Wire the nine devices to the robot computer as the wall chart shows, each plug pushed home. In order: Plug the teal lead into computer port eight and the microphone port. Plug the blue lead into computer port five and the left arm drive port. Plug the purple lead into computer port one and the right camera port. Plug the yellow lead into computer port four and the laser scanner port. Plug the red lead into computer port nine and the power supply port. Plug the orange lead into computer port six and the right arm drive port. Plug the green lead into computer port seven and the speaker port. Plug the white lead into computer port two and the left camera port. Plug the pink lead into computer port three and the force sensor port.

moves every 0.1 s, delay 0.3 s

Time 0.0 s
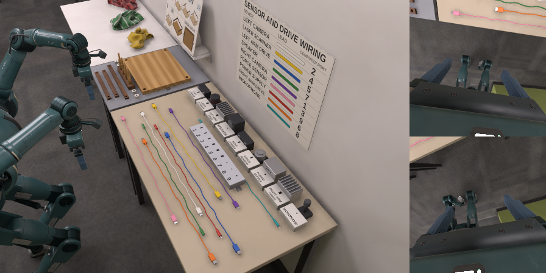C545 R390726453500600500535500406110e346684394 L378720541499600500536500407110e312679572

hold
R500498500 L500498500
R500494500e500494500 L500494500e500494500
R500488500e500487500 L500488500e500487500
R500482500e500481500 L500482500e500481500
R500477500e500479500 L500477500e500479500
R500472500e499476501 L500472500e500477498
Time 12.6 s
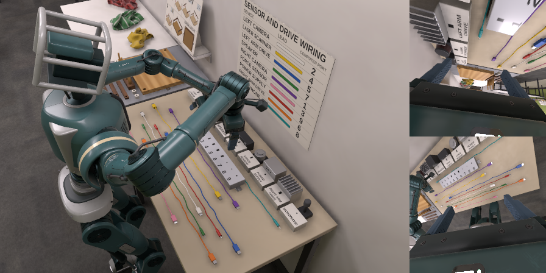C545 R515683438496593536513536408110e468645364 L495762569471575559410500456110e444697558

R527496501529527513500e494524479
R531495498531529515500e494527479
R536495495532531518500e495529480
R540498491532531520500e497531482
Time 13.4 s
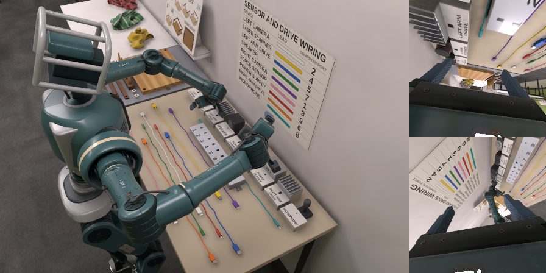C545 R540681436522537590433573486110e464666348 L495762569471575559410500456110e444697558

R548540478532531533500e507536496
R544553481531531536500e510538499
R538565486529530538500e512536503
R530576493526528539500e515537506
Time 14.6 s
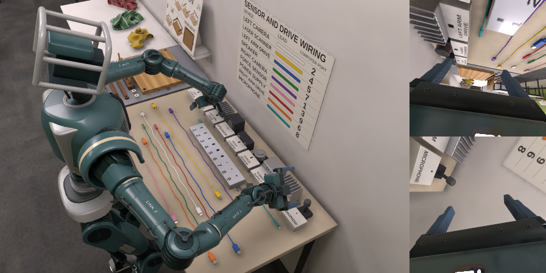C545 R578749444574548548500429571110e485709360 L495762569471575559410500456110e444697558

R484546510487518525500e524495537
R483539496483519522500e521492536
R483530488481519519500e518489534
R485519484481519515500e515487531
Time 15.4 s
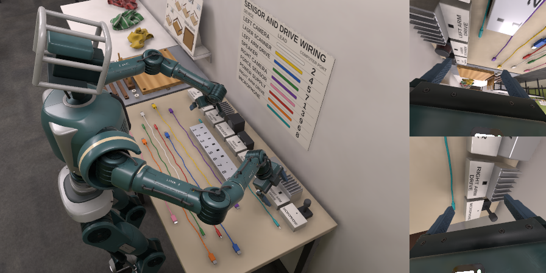C545 R567774448544589493566473570110e504705390 L495763569471575559410500456110e444697558

R494484482484513501500e506485522
R495483484485512500500e504487519
R497483486487511499500e503488517
R497484489489509498500e502492513
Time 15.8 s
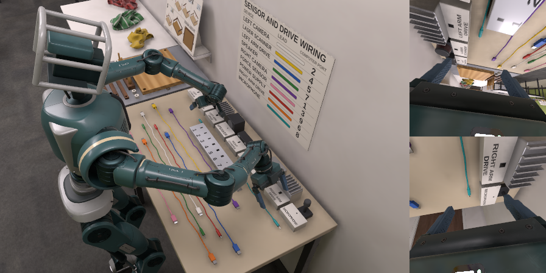C545 R564769439534584459582494556110e507698400 L495762569471575559410500456110e444697558

R498486492492507498500e501493509
R498490494494505499500e501494508
R499493496
R500497498498501500500
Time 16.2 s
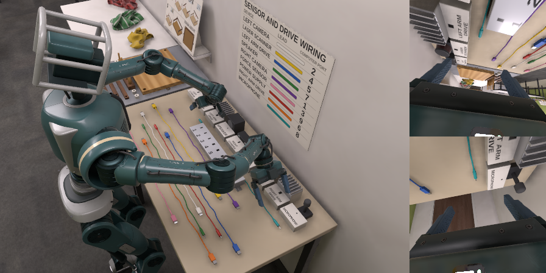C545 R563763434530577444589499546110e508695405 L495762569471575559410500456110e444697558

hold
hold
R499511500500500500460 L500511500500500500460
R499524500500500500460 L500523500500500500460
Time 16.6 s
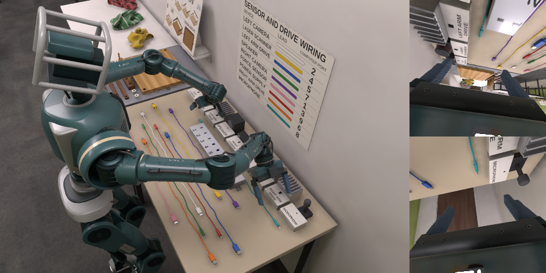C545 R562762434529575441590500545110e509693407 L495762569471575559410500456110e444697558

R500540500500500500460 L500539500500500500460
R500547501500500500460 L500546500500500499460
R499543501501500500460 L499543499500500500460
R499531501501500500460 L499531499500500500460
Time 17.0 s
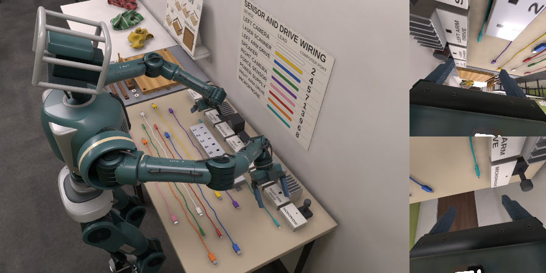C545 R562771434529575441590500544092e508698409 L496771569471575559411500455092e445702556

R500516500500500499460 L500516499500500500460
R500506500500499499460 L500506500500500499460
R500500500500499500463 L500501500500501499464
hold
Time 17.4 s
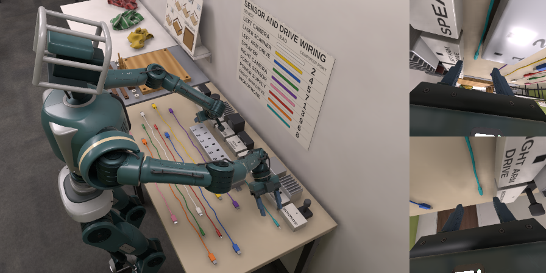C545 R562784434529575441590500544052e507707413 L495785569470575559411500455051e445711551

L500499500500500500500
hold
R501501500 L500500501
R505504496501501500500e500501501 L499504507
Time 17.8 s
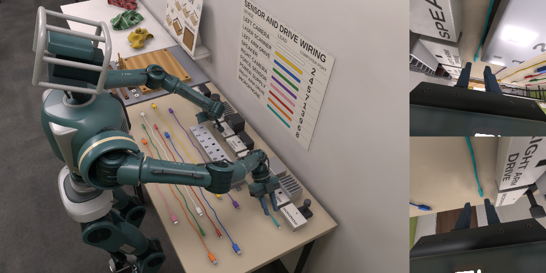C545 R562784434529575441589500545019e507707413 L495785569471576559410501455020e445711552

R509509492e500503504 L497508514500501501500
R512513488 L495513518
R511517489 L495516518500501500500
R507517492 L495517512
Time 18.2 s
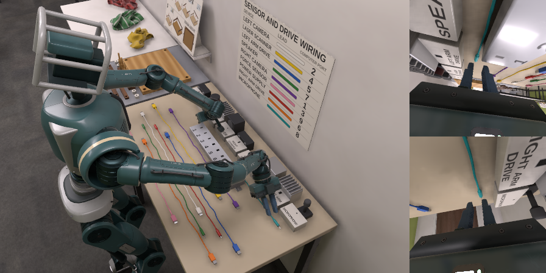C545 R564786432529576442590500544019e507707413 L495786572471575559410500456020e445712552

R504515497 L497515506
R501511499 L500511501
R500508499 L500508500
R500504500 L500504500
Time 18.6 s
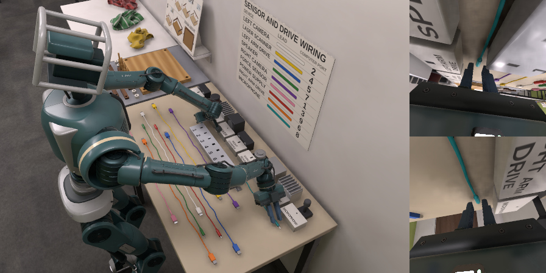C545 R567793429529576441590500544019e506712416 L493793577471575559410500457020e443716553

hold
hold
R500504500500500500481 L500503501499500501481
hold
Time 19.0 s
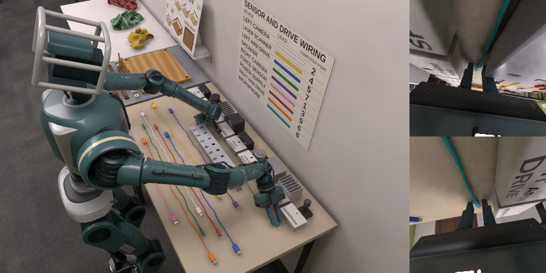C545 R567794429529576441590499544019e506713416 L493794577472575559410500457019e443717551

L499503500500500500500
L497503499
hold
hold
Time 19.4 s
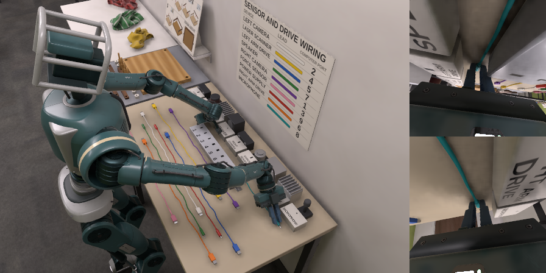C545 R568794429530575442590498544009e506713417 L493794577472575559410500457010e444717551

R498495500500501502500 L500491499
R499487502 L502478497499498499500e500481510
R501476503505504499500 L508461490497494492500
R499473502510508496500 L512451481494489485500
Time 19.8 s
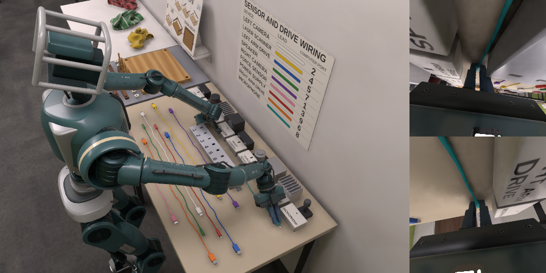C545 R568793429529576441590500543009e506713416 L493792577472575559410500457009e443717552

R499476501517513494500 L516444474492483478500
R499482501523517493500 L519444469491480474500
R501484501526519491500 L523448463490478472500e491471515
R501485501527520491500 L526455458489478471500e496477508
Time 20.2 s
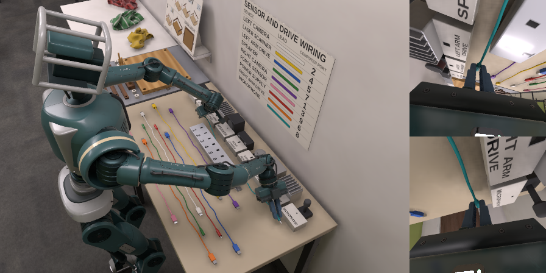C545 R567784430527582449594490533009e507706408 L498775570480584550418514444009e441703561

R501487502526520491500 L530470451490478471500
R503487502527520491500 L533482444490478471500
R505488502527519491500 L535494439490479472500
R507489502526519491500e487496468 L536501437490480472500e515509479
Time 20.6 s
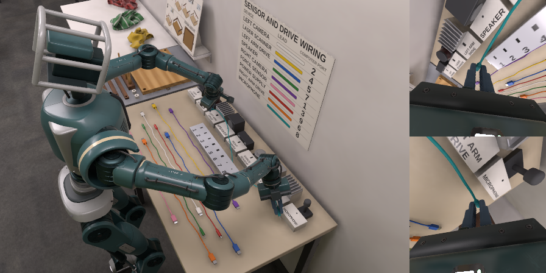C545 R568777431527593476596472499009e505701391 L508756553503594534450531419010e439694565

R509490503526520492500 L536504437490480473500e516510474
R511489504527520491500 L536504437490480473500e518513468
R513490503527520491500 L535504438491480472500e518515463
R515493503526519491500 L530506438491480472500
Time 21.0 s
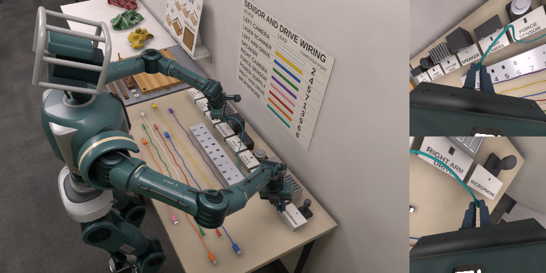C545 R571772432536593503586468461009e500700378 L523755527531591526489531406010e445698556

R518494504526520491500 L517511441491480473500
R519497504526520491500 L500519448492482475500
R519502504525518491500 L484530461493486479500
R519509502522517492500 L476537475495489484500e495530488
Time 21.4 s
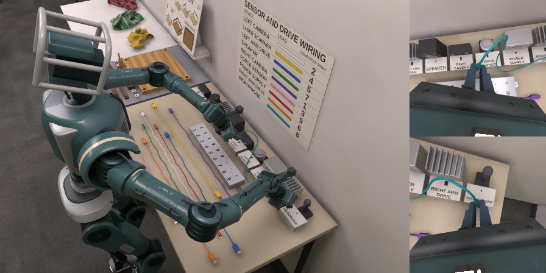C545 R577768433551582525567480428009e495702370 L534758502556578528526515405010e452705540

R514515502515511494500 L482536489497493491500e495523492
R508518503508505497500 L493529496
R503512501 L499517500
R501505501500501500500
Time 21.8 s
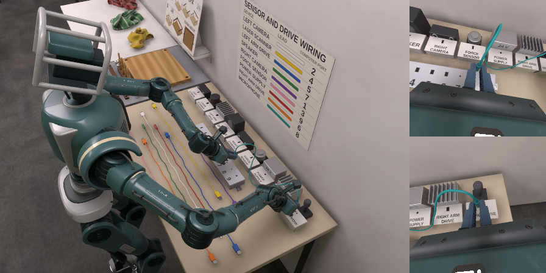C545 R584772434566566535547500412009e494707370 L527773490568566533544500410010e451717533

R500500500
hold
hold
R503502500501500499500 L499503500
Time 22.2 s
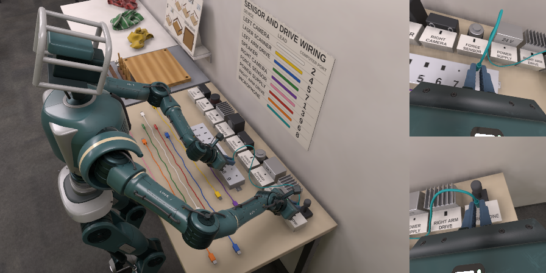C545 R585775435567566535546501411009e494710371 L527776490568566533544500410010e450719532

R505505499502501498500 L498506501
R504509499501501498500 L498510501
R502510500 L499511500
R501509501500500499500 L500510499499500500500
R501509500 L500509500
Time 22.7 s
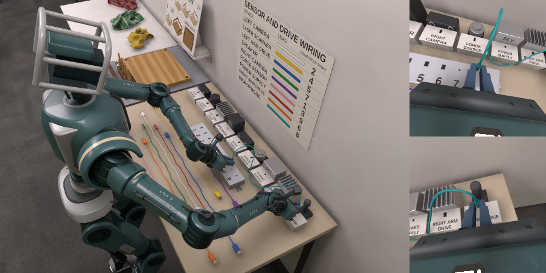C545 R586776434568564536545501411009e494711372 L526777490568566533544500410010e450720532

R501507501 L501507501
R502505501 L502505501
R500508500 L499507500
R497512499 L497511499
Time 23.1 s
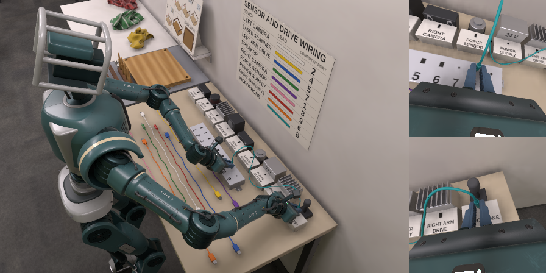C545 R587780435569563536545501411009e495713373 L526782490568566533544499410010e449722531

R496519498 L496516498
R498522499 L497518498
R500518500 L498517499
R502516501 L501516500
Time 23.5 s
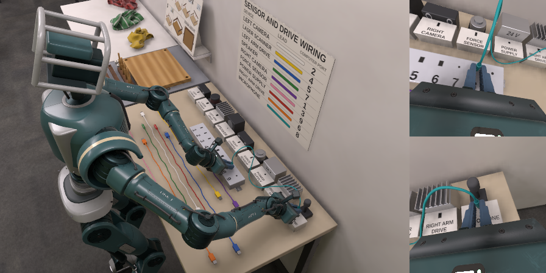C545 R586782435570562536545501411009e494715373 L526784490569564533544499410010e449724530

R501508500 L500507500499500504500e501497500
R500504500 L500503500
R499503500 L499502500
hold
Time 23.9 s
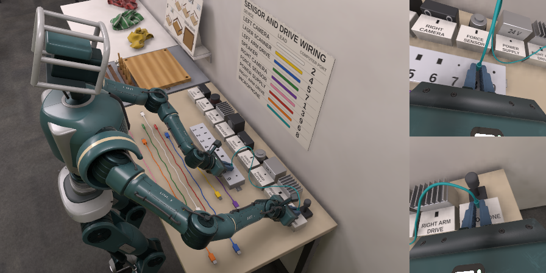C545 R586783435570562536545501411009e494716375 L526785490569564533544499410010e449724530

hold
R500500500500500500500
hold
hold
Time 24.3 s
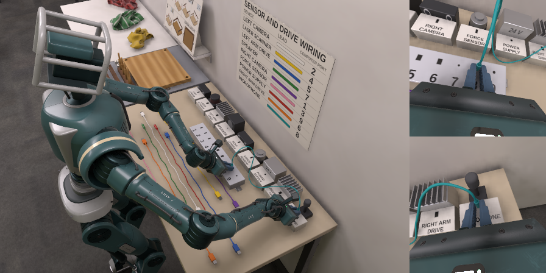C545 R586783435569562536545501411009e494716374 L526785490568566533544500410010e449724530

hold
R500500500500500500510 L499502500500500501510
R500500500500500500509 L499502500500500501508
hold
hold
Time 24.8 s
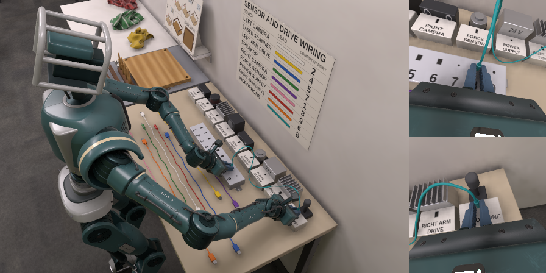C545 R586783435569562536545501411009e494716374 L526785490568566533544500410010e449724530

L500499500
R497494498500500501500 L497491499
R493485496 L492480497500500501500
R487473493498497501500 L486466498502503506500
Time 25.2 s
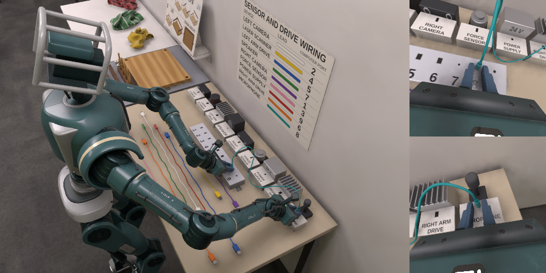C545 R586783435569562536545501411018e494716374 L526785490567566533544500410018e449724530

R482465492495493502500 L481455500504507513500e506470519
R480458491491487503500 L477451507507512521500e506461523
R479458492488481505500 L475453513510515528500e504459521
R474464489486477506500 L470464522511517531500e501466519
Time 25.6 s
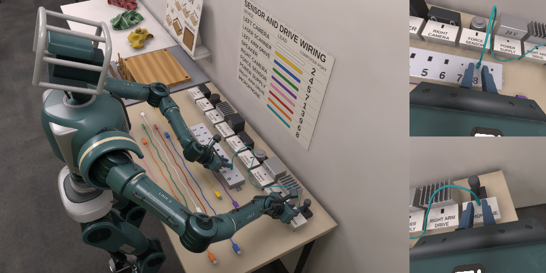C545 R582773432567564537549499413018e492709367 L521773489563571532539506408018e450717536

R466471486484473507500 L463475530512518533500e496471523
R458482481484472507500 L455490537512518534500
R453491477484472506507 L452502539512518534507
R450499473483473506500 L452515539512518535500
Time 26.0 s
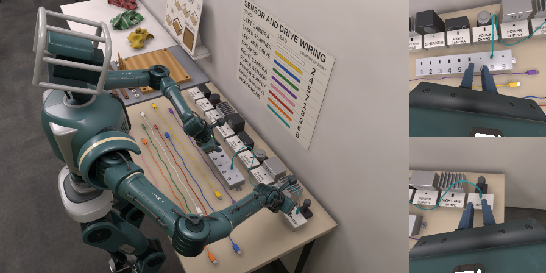C545 R569757426548578540576486437018e486698359 L506757499533588532505533406018e450702545

R449502472483473506500 L453524538512518535500e495492511
R452508474483473507500 L455530538512518535500e499486504
R455515474483473507500 L457531537512518534500e502488498
R462527478483473507500 L458531536512518534500e504497493
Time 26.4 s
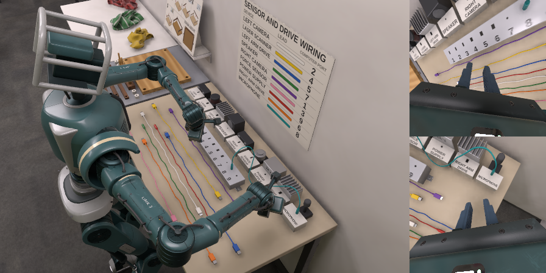C545 R549757415528590534594481473025e477695351 L487763515500590543463540416025e447699553

R469538481483473506500 L459529536512518534500e504506492
R475546484483474506500 L461528536511517533500e502516494
R478548485484474506500 L461528537511517533500e501523494
R483540488486478505500 L467523531510515528500
